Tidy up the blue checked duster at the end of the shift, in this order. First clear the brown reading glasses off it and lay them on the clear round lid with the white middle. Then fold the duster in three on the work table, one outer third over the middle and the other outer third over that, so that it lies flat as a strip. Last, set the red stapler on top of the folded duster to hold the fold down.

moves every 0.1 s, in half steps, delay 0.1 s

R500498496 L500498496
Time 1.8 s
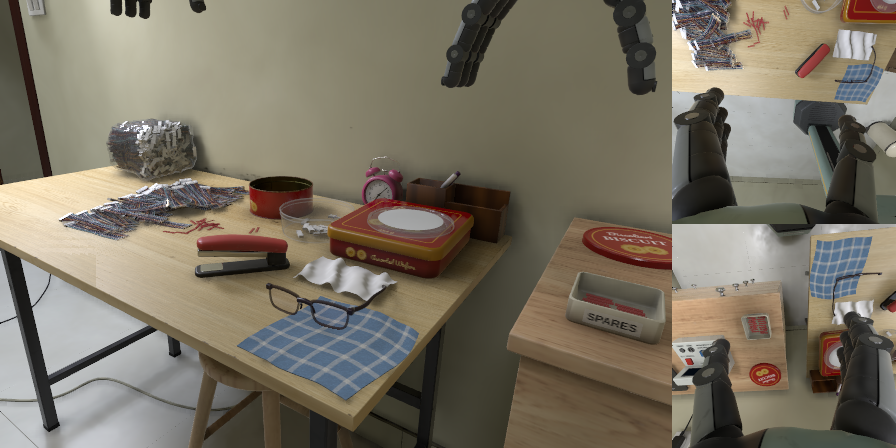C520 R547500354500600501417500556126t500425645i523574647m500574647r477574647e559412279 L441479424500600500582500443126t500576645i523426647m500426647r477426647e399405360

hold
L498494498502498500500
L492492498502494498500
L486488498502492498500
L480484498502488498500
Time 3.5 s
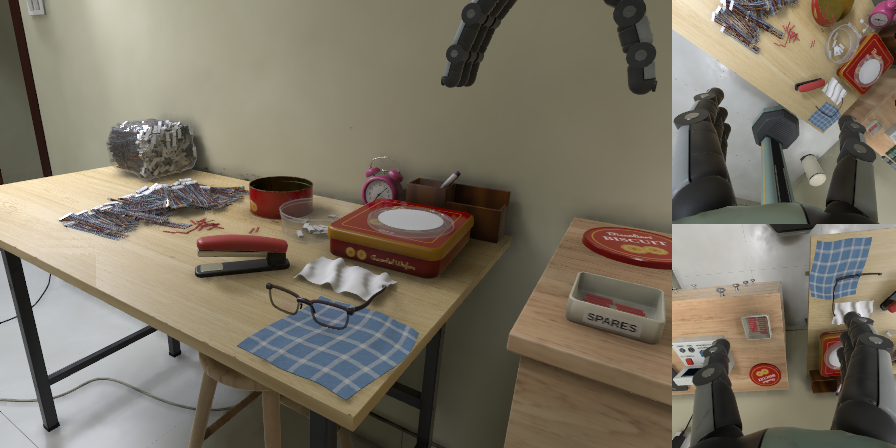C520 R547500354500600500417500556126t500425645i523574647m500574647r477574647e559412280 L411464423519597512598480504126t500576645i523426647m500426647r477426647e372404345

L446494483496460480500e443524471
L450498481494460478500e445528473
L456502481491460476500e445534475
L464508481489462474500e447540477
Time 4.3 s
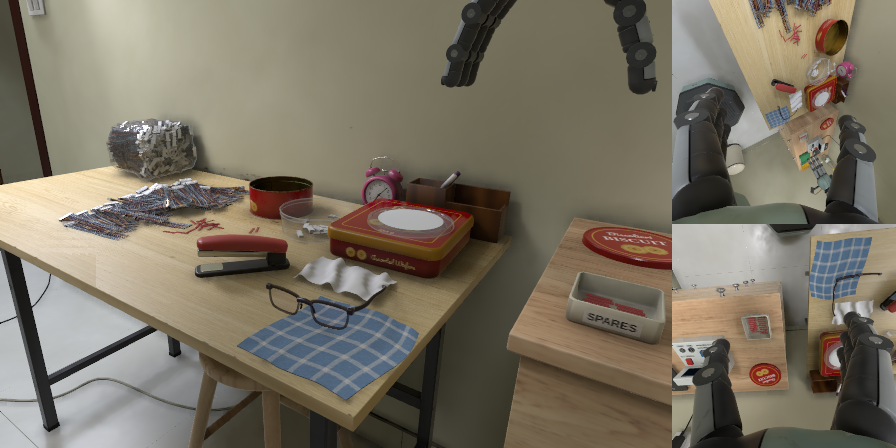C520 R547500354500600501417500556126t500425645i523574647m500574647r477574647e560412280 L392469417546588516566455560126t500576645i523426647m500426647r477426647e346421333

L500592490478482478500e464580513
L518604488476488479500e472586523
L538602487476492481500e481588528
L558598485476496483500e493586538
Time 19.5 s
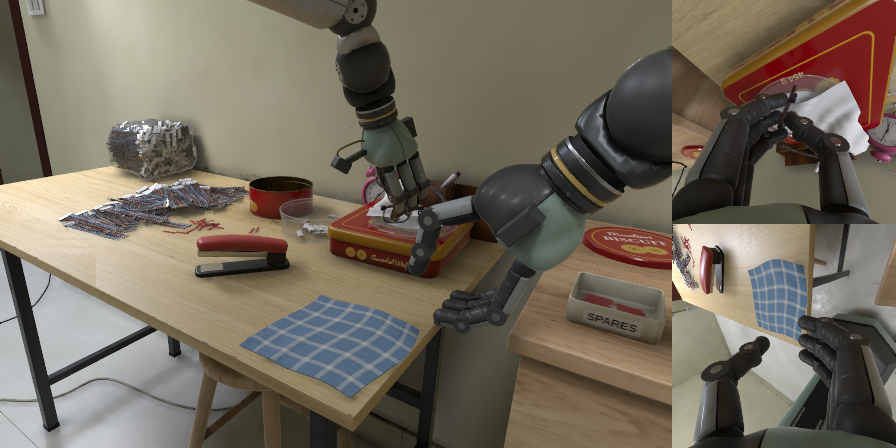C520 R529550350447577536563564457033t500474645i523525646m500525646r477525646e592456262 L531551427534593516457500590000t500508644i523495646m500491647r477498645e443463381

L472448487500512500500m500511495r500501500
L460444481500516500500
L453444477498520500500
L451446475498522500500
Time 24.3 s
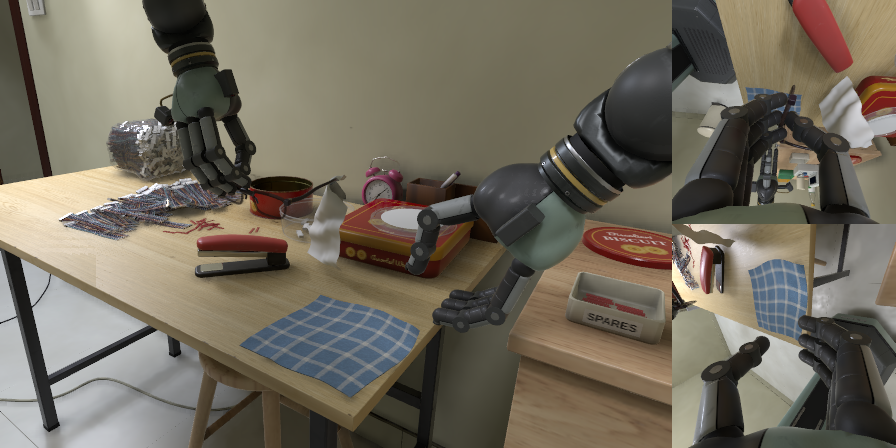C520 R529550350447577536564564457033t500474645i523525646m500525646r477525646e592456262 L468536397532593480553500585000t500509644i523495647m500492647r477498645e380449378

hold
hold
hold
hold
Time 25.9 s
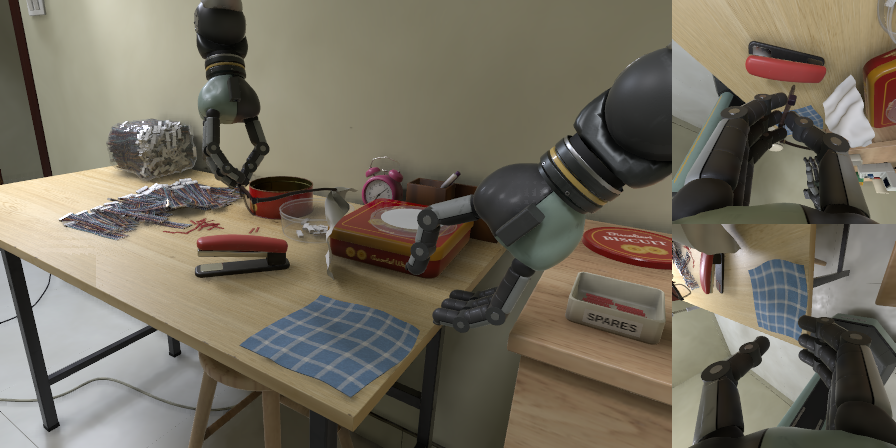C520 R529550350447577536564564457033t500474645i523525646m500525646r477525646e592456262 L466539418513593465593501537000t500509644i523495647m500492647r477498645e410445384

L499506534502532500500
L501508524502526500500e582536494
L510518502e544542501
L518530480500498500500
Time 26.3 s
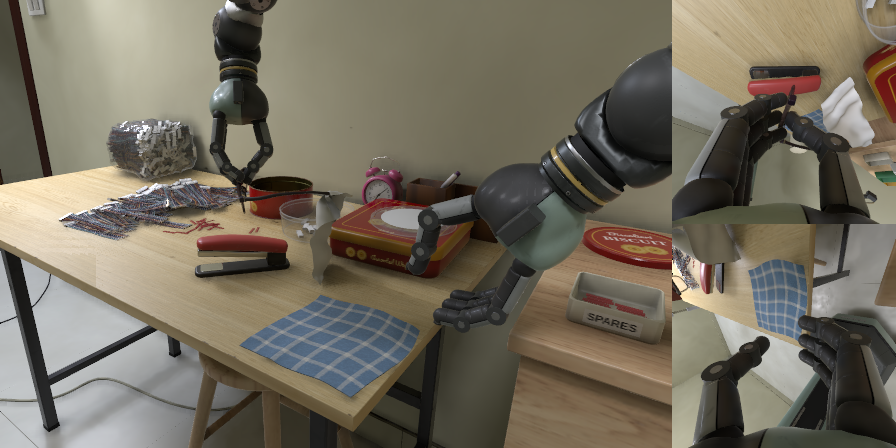C520 R529550350447577536564564457033t500474645i523525646m500525646r477525646e592456262 L465540424506593463599500517000t500509644i523495647m500492647r477498645e429449383

L515528466500486500500
L515522458500480500500
L513516456500476500500
L513514454500474500500
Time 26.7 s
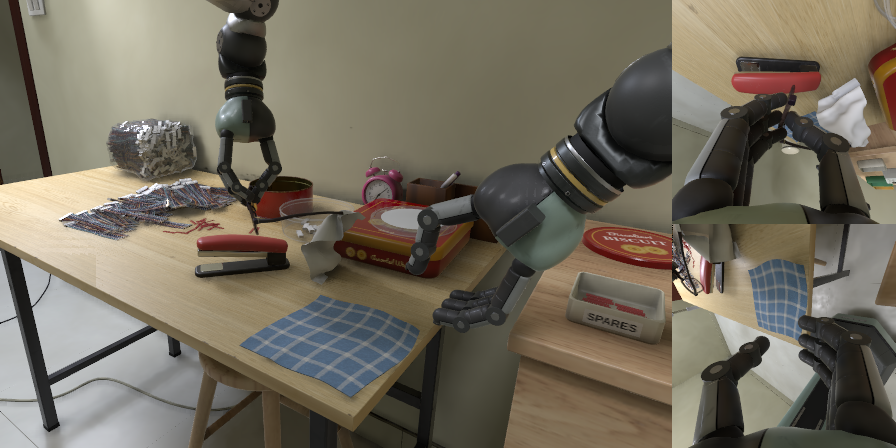C520 R529550350447577536564564457033t500474645i523525646m500525646r477525646e592456262 L470547417509593464596501527000t500509644i523495647m500492647r477498645e423453385

L513512454500474500500
L515512452502474500500
L515510454502474498500
L513512452500474498500
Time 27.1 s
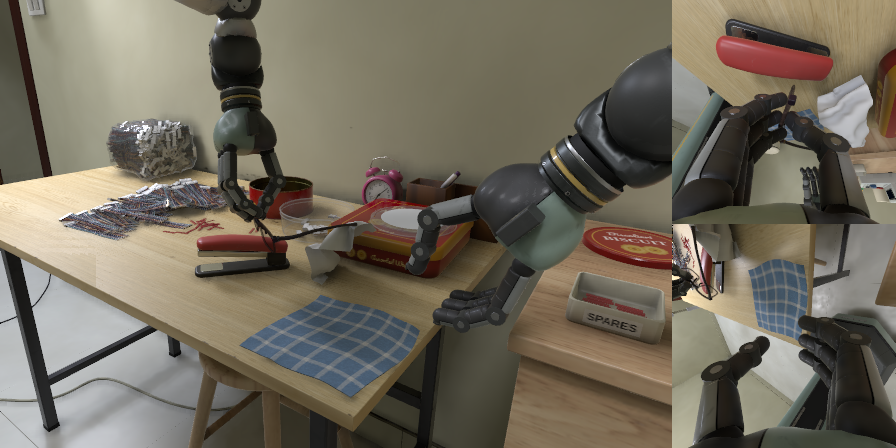C520 R529550350447577536564564457033t500474645i523525646m500525646r477525646e592456262 L473550408516593467589501545000t500509644i523495647m500492647r477498645e409456386

L513514456500474500500
L517514460500476500500
L517516462498480498500
L515516466498482498500
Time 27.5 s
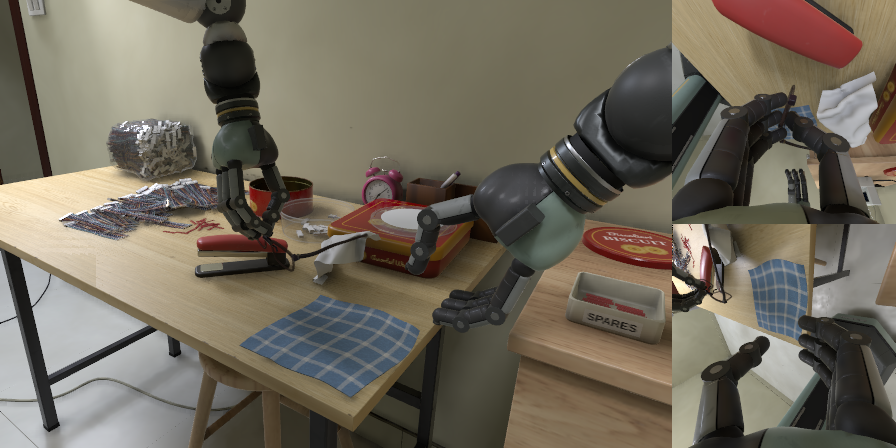C520 R529550350447577536564564457033t500474645i523525646m500525646r477525646e592456262 L477553399522593471579500561000t500509644i523495647m500492647r477498645e400460385

L515518468500482500500
L517520470500484500500
L519520470500484498500
L517520470500484500500
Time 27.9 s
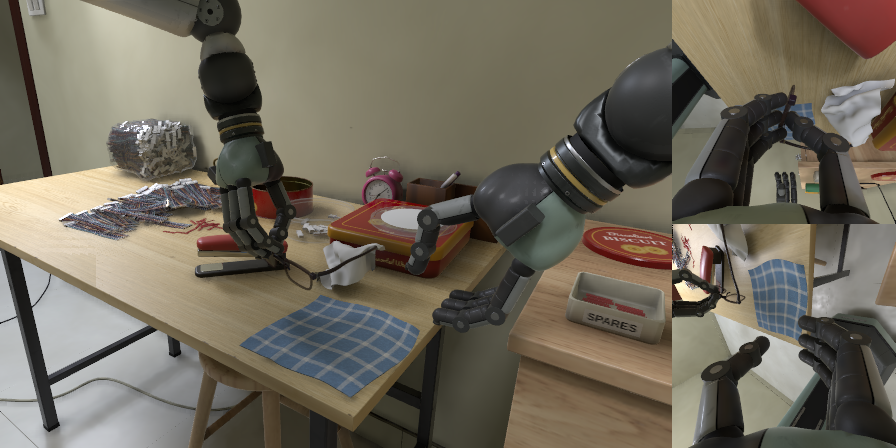C520 R529550350447577536564564457033t500474645i523525646m500525646r477525646e592456262 L480557393526593473572500569000t500509644i523495647m500492647r477498645e397464385

L515520470500484500500
L515520470500484500500
L517520472500484500500
L517520470500486500500
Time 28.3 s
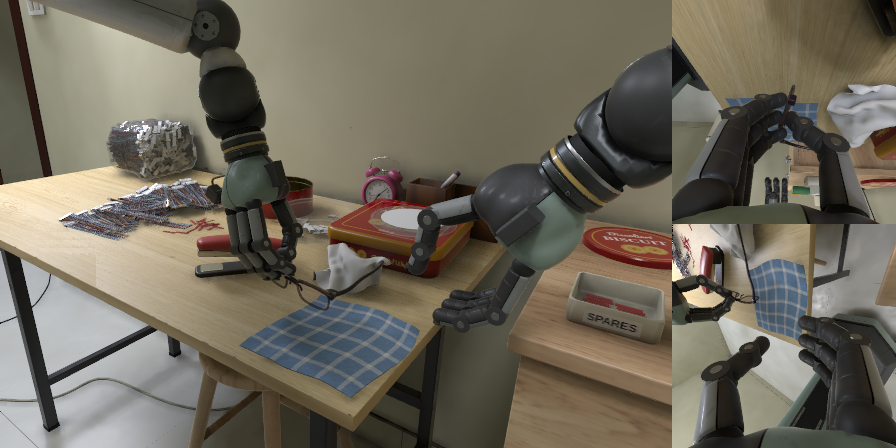C520 R529550350447577536564564457033t500474645i523525646m500525646r477525646e592456262 L484562387529593476563501578000t500509644i523495647m500492647r477498645e396468385

L517518472502486498500
L512514478502488498500
L506506486500492500500
hold
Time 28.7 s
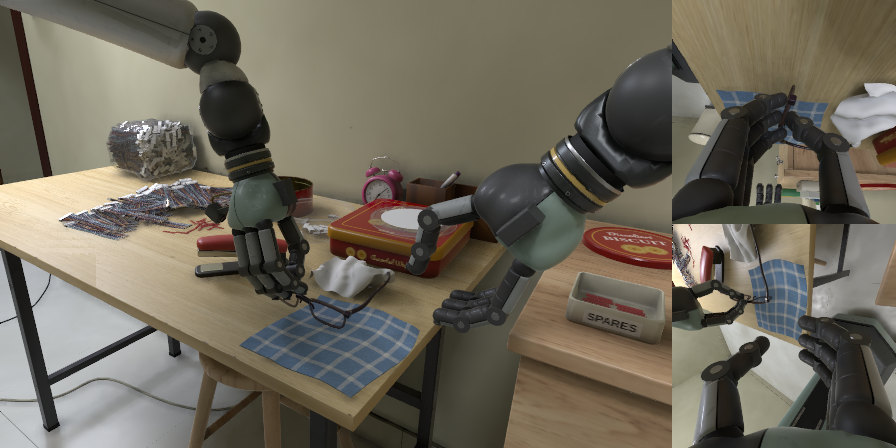C520 R529550350447577536564564457033t500474645i523525646m500525646r477525646e592456262 L488567382532593480554500584000t500509644i523495647m500492647r477498645e397472385

L500500498
L500500498
hold
hold
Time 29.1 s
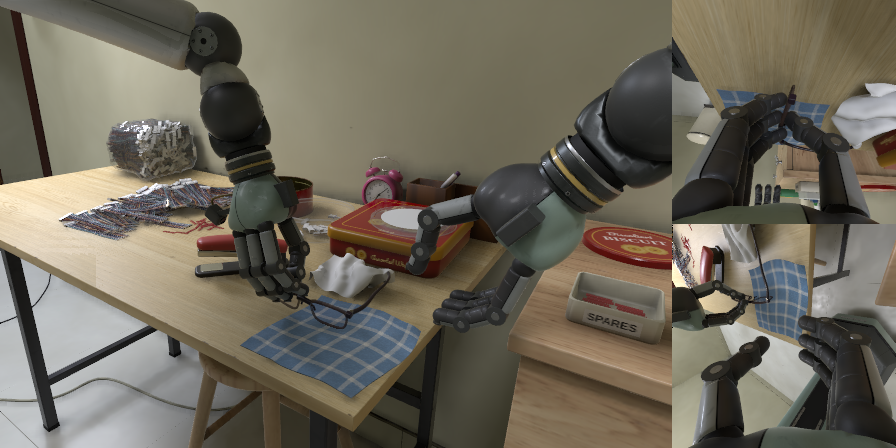C520 R529550350447577536564564457033t500474645i523525646m500525646r477525646e592456262 L488567381531593480553500585000t500509644i523494647m500492647r477498644e397472385

hold
R496496518500506500500t500503500i500497500m500497500r500497500
R495492540498514500500t500504500i500495500m500495500r500495500
R491488564498520500500t500504500
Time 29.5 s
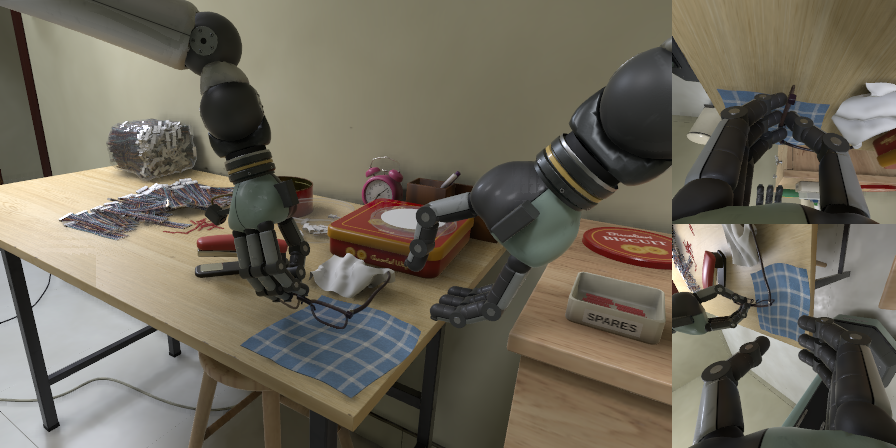C520 R528549353448577537562564455031t500475645i523524646m500524646r477524646e591456263 L488567381531593480553500585000t500509644i523494647m500492647r477498644e397472385

R490484580498526500500t500501500i500499500m500499500r500499500
R488482592496532498500t500507498i500497499m500497499r500497499
R488482596496534498500t500501500i500499500m500499500r500499500
R482484596498532498500t500502500
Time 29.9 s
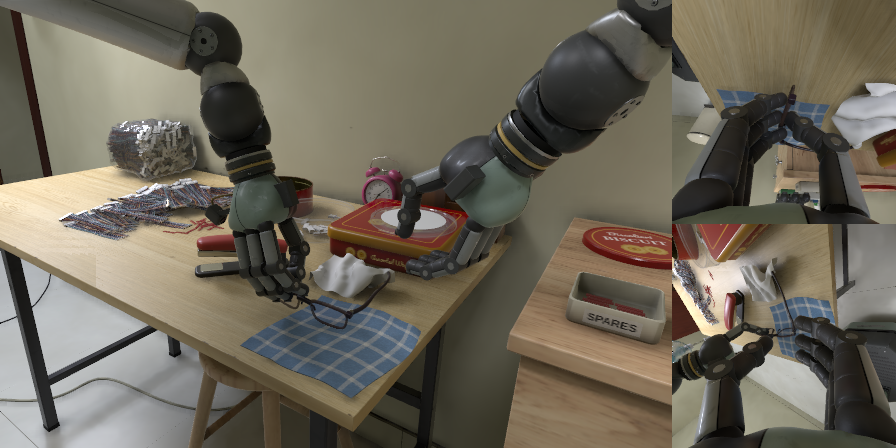C520 R526546371457578545551562441023t500479644i523520646m500520646r477520646e586456274 L488567381531593480553500585000t500509644i523494647m500492647r477498644e397472385

R476488597498532500500t500507498i500496499m500496499r500496499
R464498593498534500500t500499500i500501500m500501500r500501500
R456506587498534498500t500505499i500497500m500497500r500497500
R444514583498534498500t500497502i500501501m500501501r500501501
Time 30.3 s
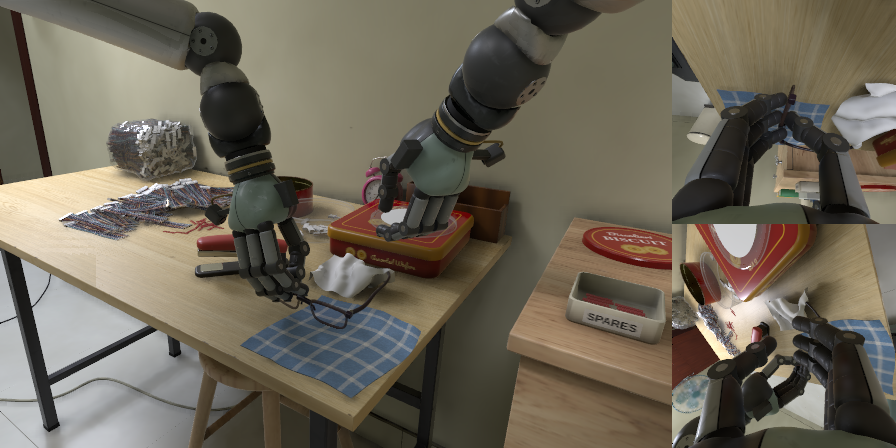C520 R521545393469579552535561429018t500482643i523518646m500518646r477518646e576458289 L488567381531593480553500585000t500509644i523494647m500492647r477498644e397472385

R440522573498532498500e414524578
R443528559498526498500e417528566
R453534547498520500500e427532550
R469542531500514500500t500499500
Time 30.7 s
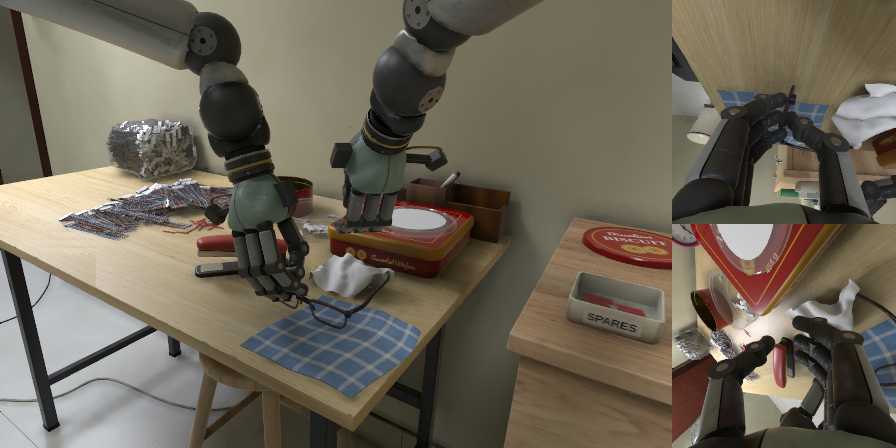C520 R510550407480581556521559422020t500480645i523518647m500518647r477518647e559463305 L488567381531593480553500585000t500509644i523494647m500492647r477498644e397472385

R480544520500508500500
R490546510
R494550504
R494544502
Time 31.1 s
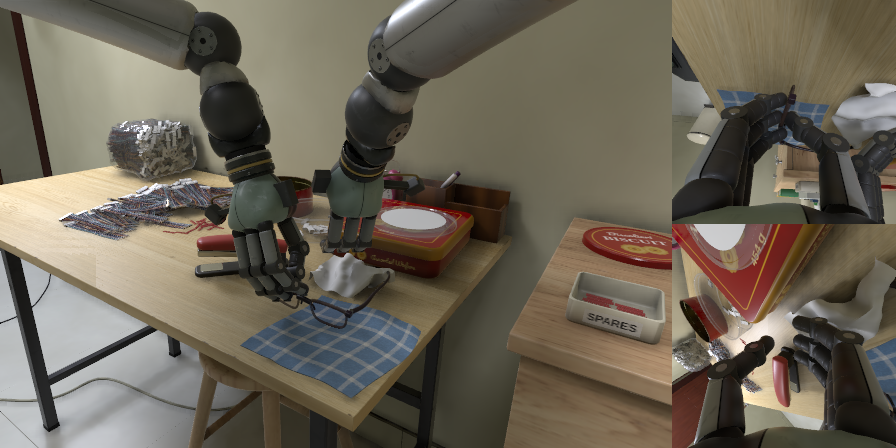C520 R504561413483581556515558420021t500480645i523519647m500519647r477519647e549471311 L488567381531593480553500585000t500509644i523494647m500492647r477499644e397472385

R496534502
R498518500
hold
hold
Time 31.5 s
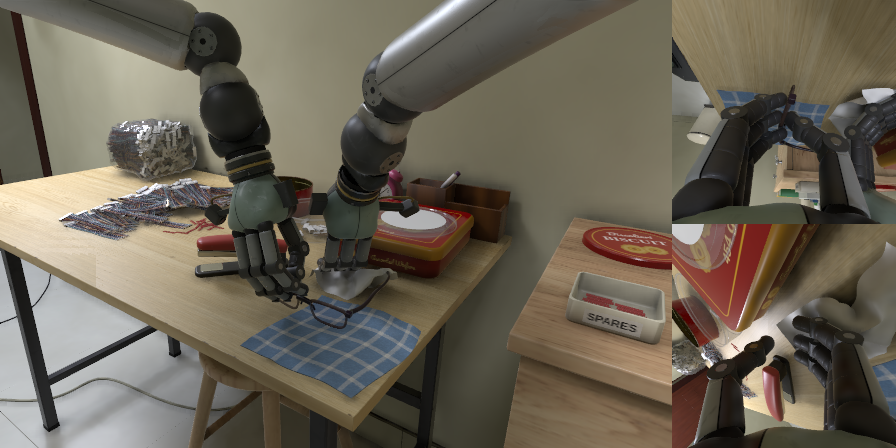C520 R504568414483581556515558420021t500479645i523519647m500519647r477519647e546476312 L488567381531593480553500585000t500509644i523494647m500492647r477499644e397472385

hold
hold
hold
R502494496
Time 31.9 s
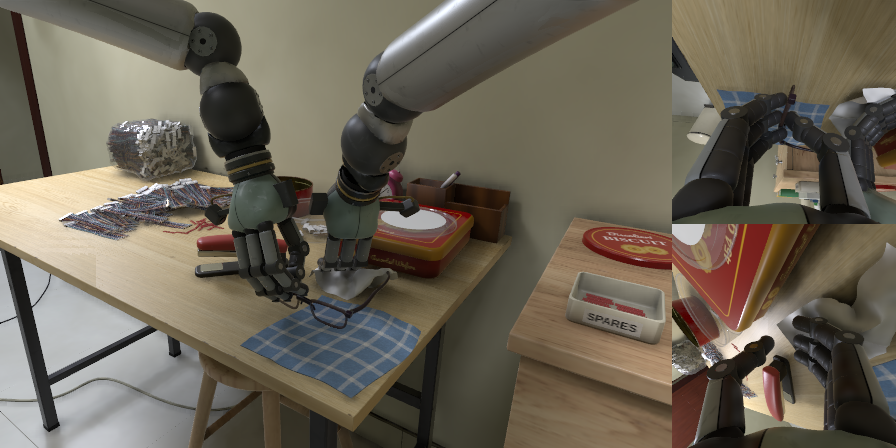C520 R504568414483581556515558420021t500479645i523519647m500519647r477519647e547476312 L488567381531593480553500585000t500509644i523494647m500492647r477499644e397472385

hold
hold
hold
hold
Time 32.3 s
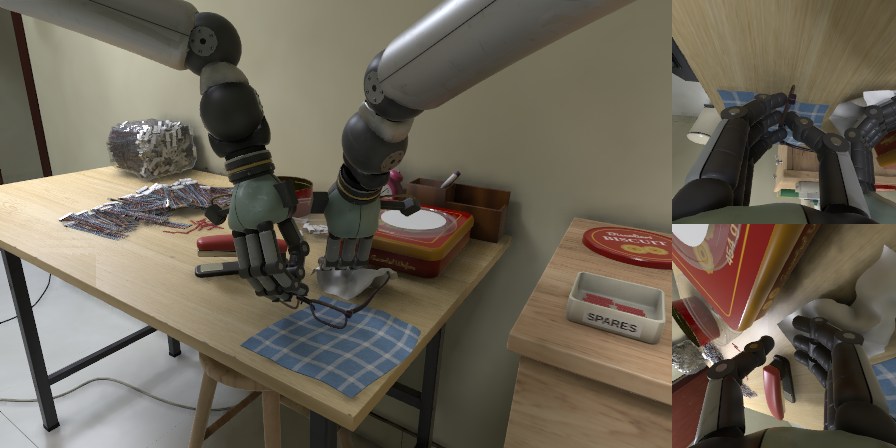C520 R504567414483581556515559420021t500479645i523519647m500519647r477519647e547476311 L488567381531593480553500585000t500509644i523494647m500492647r477499644e397472385

R500500496 Lt500495498i500502499r500499501
R500502496
R500506498
R500506498
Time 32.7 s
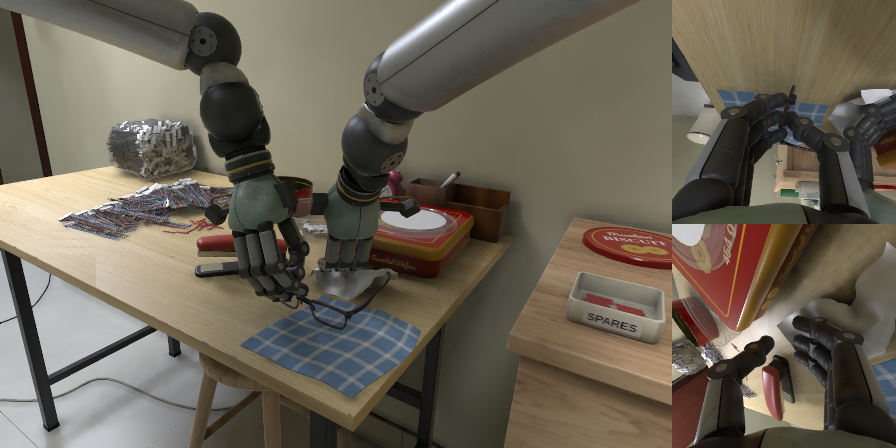C520 R504568413483581556515559420021t500479645i523519647m500519647r477519647e547476311 L488567381531593480553500585000t500509644i523495647m500492647r477499645e397472385

R500508496
R502508496
R500508498
R500506498
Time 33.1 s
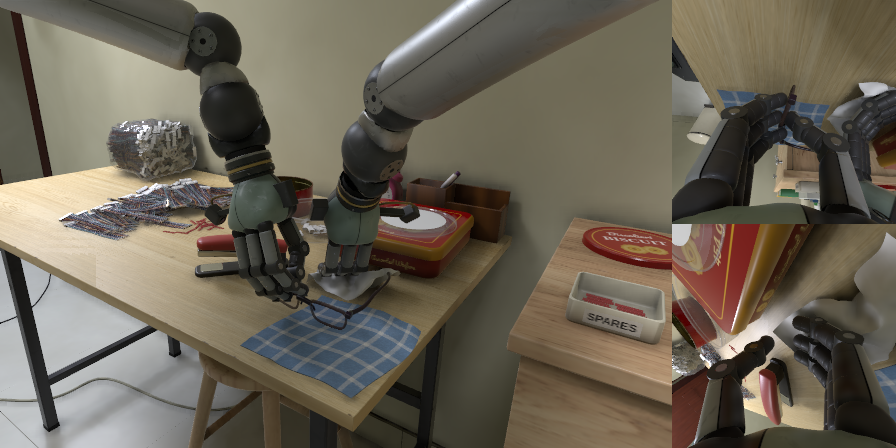C520 R504570413483581556515559420021t500479645i523519647m500519647r477519647e546477311 L488567381531593480553500585000t500509644i523495647m500492647r477499645e397472385

R500508496
R502508496
R502506498
R500496498
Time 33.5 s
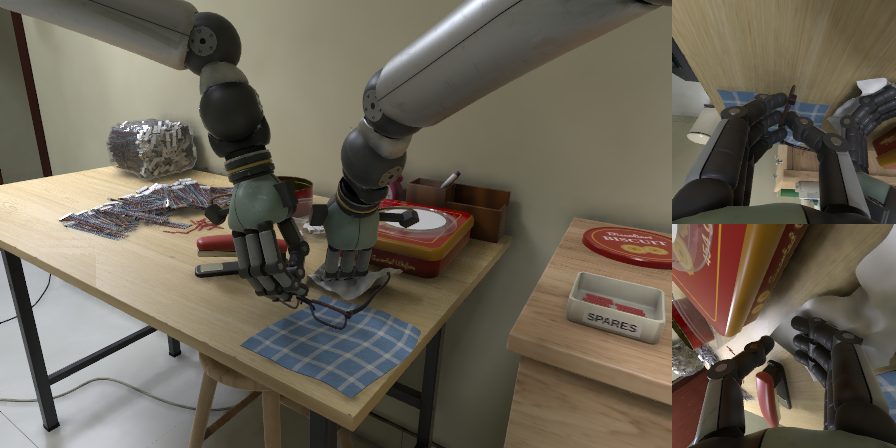C520 R504572413483581556516559420020t500479645i523517646m500518646r477519647e546479312 L488567381531593480553500585000t500509644i523495647m500492647r477499645e397472385

Ri500503501
Ri500503501
hold
hold
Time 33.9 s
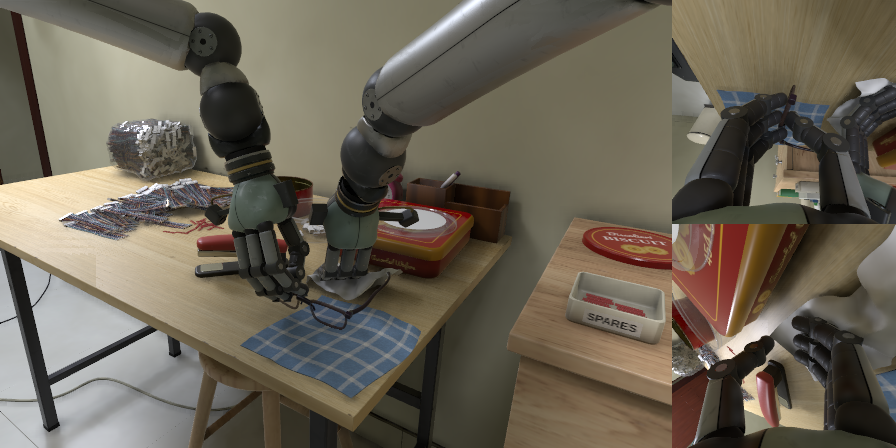C520 R504571413483581556516558420021t500479645i523518646m500519647r477519647e546479312 L488567381531593480553500585000t500509644i523495647m500492647r477499645e397472385

hold
Ri500502500
hold
R502500498i500503500
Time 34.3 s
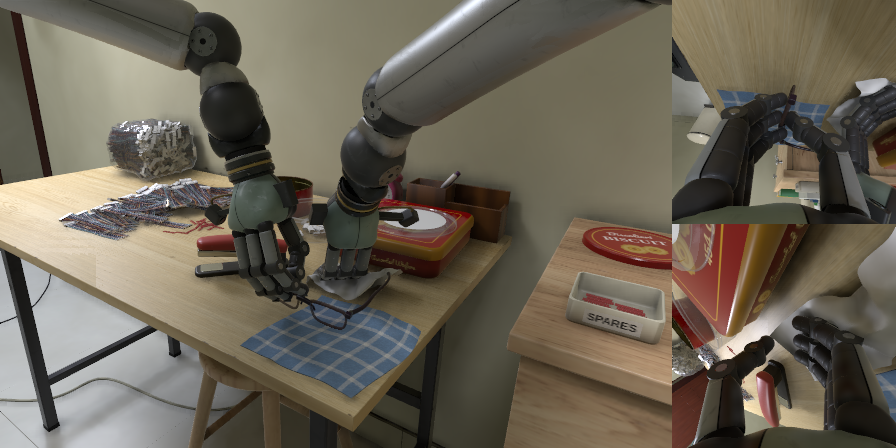C520 R504571413483581556516558420021t500479645i523518646m500519647r477519647e546479312 L488567381531593480553500585000t500509644i523495647m500492647r477499645e397472385

hold
R500500496i500503501 L500498496
L500498492
L498496490
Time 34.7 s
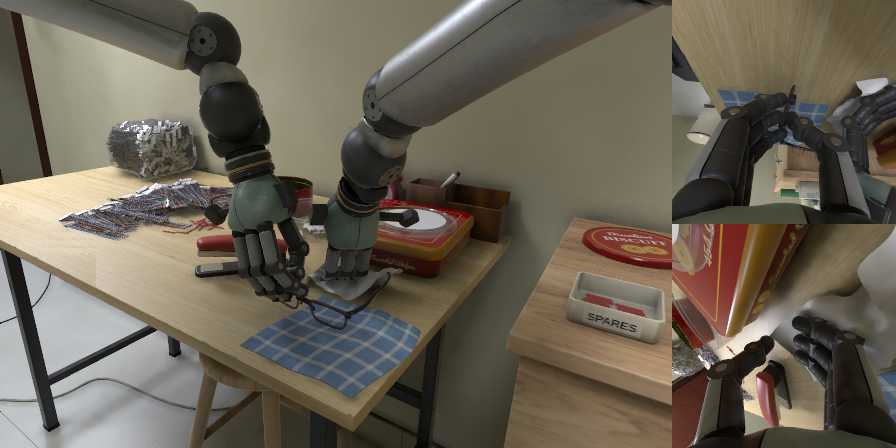C520 R504571413483581556516558420021t500479645i523518646m500519647r477519647e546479312 L488567381531593480553500585000t500509644i523495647m500492647r477499645e397472385

L496496488
Ri500504502 L496496484
L496496482
L496496480
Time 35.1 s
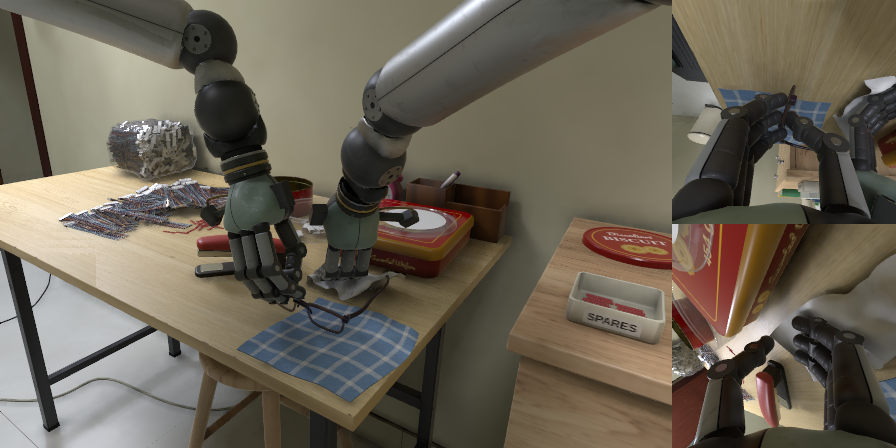C520 R504571413484581556516558420021t500479645i523518646m500519647r477519647e546479312 L487566379531593480553500585000t500509644i523495647m500492647r477498645e396472385

Ri500505502 L496496480
L496496478
L494494478
L493494476
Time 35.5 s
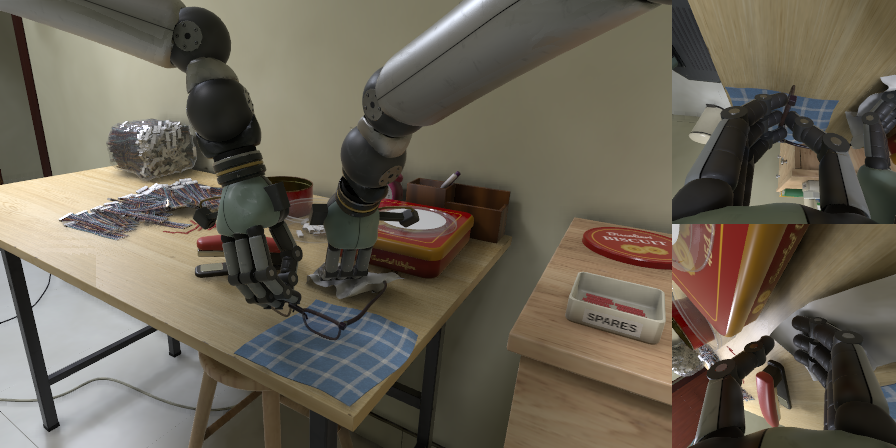C520 R504571413484581556516558420021t500479645i523518647m500519647r477519647e546479312 L486566374531593480553500585000t500509645i523495647m500492647r477498645e394473384

Ri500506501 L496494478
L496496480
L496496482
L498496486
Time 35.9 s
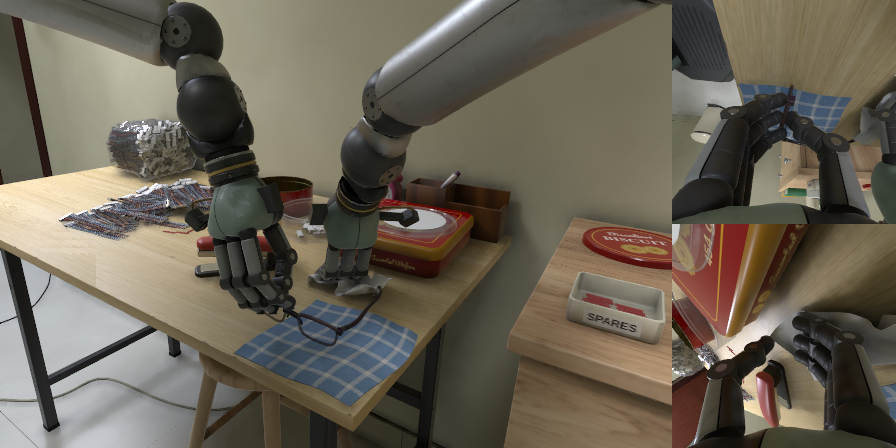C520 R504571413484581556516558420021t500479645i523518646m500519647r477519647e546479312 L485565370531593480553500585000t500509645i523494647m500492647r477498645e393473384

L500498490
Ri500506502 L500498494
hold
hold
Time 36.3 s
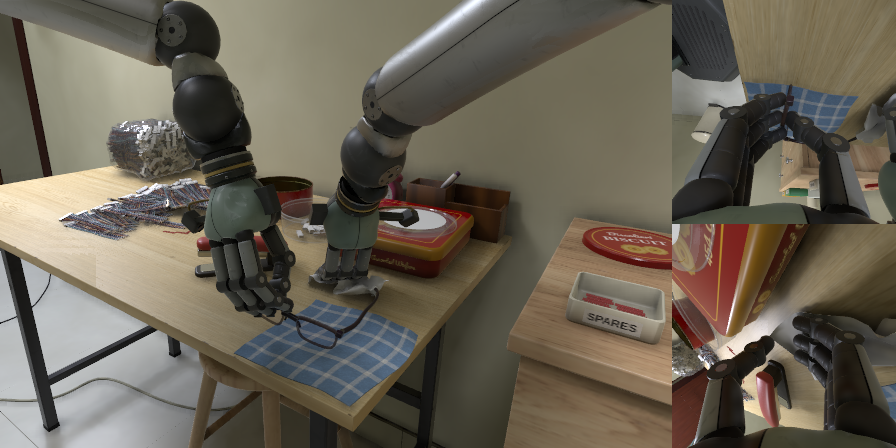C520 R504571413484581556516558420021t500479645i523519646m500519647r477519647e546479312 L484565369531593480553500585000t500509645i523494647m500492647r477498645e392473384

hold
L486496488500496500500
L472492481500492500500
L464490479500488500500
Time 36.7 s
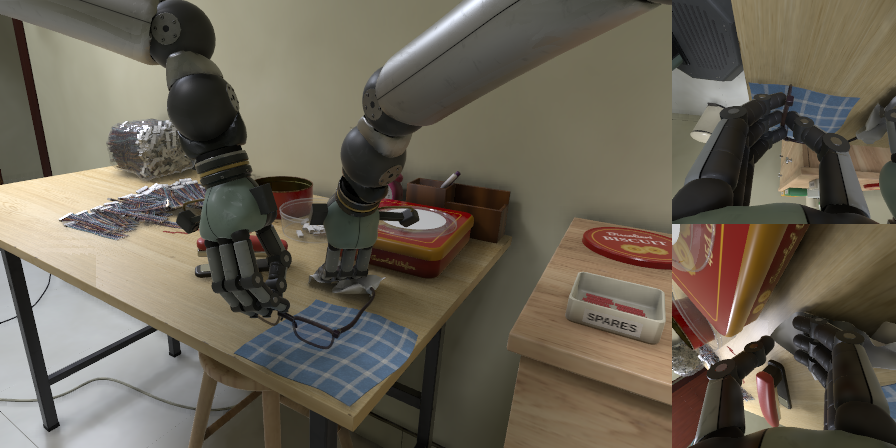C520 R504571413484581556516558420021t500479645i523519646m500519647r477519647e546479312 L483565368531593480552501585000t500509645i523494647m500492647r477498645e391473383

L462492479500486500500
L460494481500486500500
L460494487500486500500
L460494495500486500500
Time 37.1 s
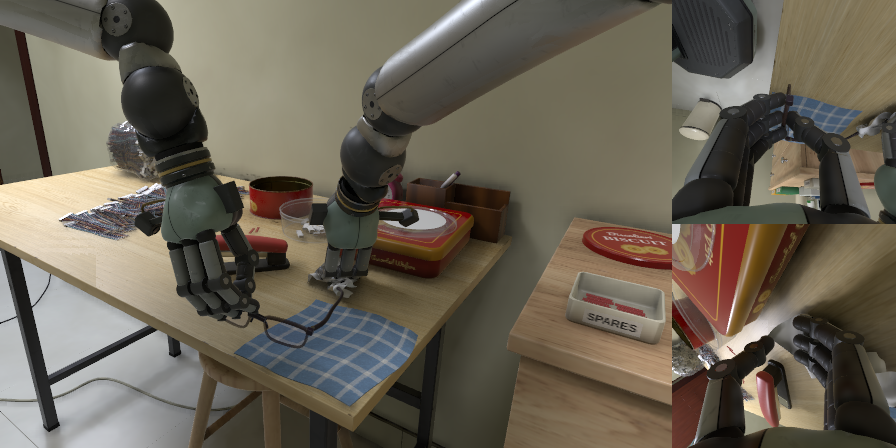C520 R504571413484581556516558420021t500479645i523519647m500519647r477519647e546479312 L474563364534593484542500591000t500510645i523493647m500493647r477498645e381473380

L460496501500484500500
L464498503500486500500m500508496
L474498505500488500500
L486498502
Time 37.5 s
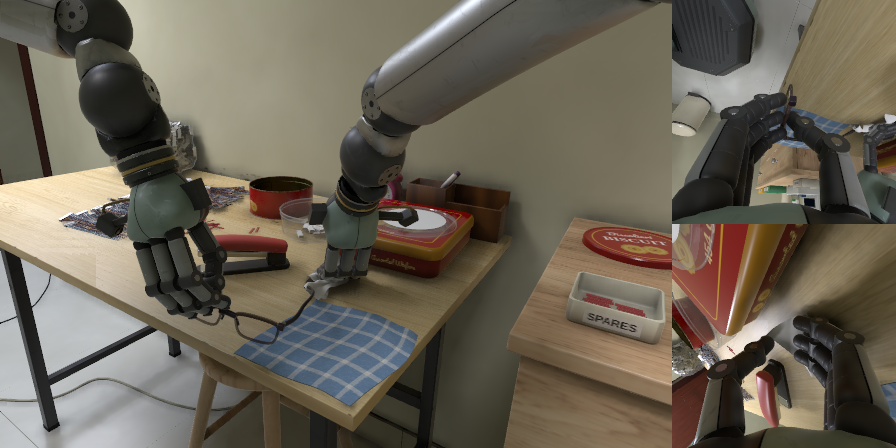C520 R504571413484581556516558420021t500479645i523519647m500519647r477519647e546479312 L466563365536593488531500595000t500510645i523494647m500493646r477498645e371472376

hold
hold
hold
hold
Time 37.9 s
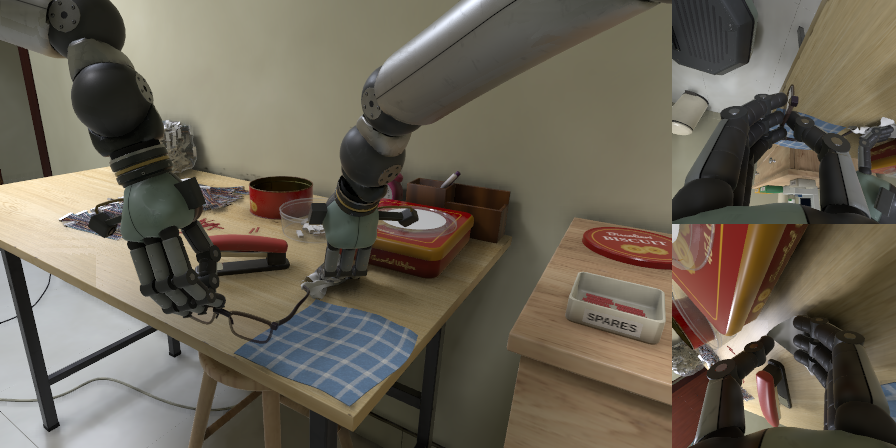C520 R504571413484581556516558420021t500479645i523519647m500519647r477519647e546479312 L465563365536593489530500595000t500510645i523495647m500493646r477498645e369472374

R502504498
hold
L498498494
L494496492
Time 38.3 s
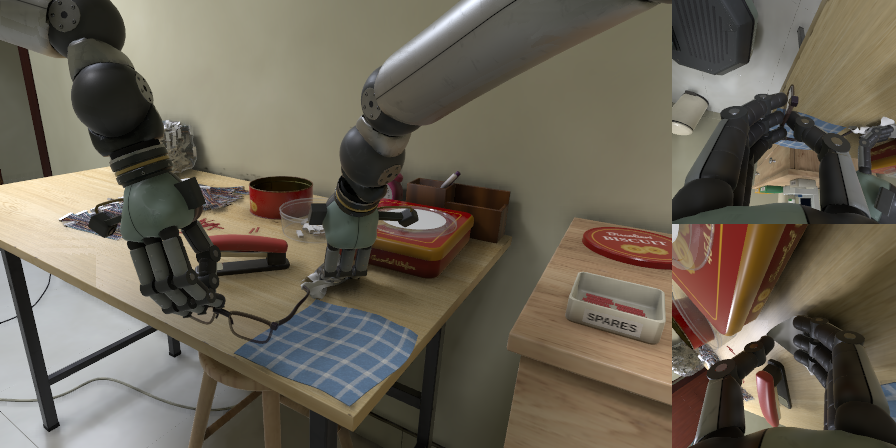C520 R504571413484581556516558420021t500479645i523519647m500519647r477519647e546479312 L465563365536593489530500595000t500510645i523495647m500493646r477498645e369472374

R502504500 L492496492
Rm500501500 L494498492
R504504498 L494498490
R504504498502500500500 L494498490
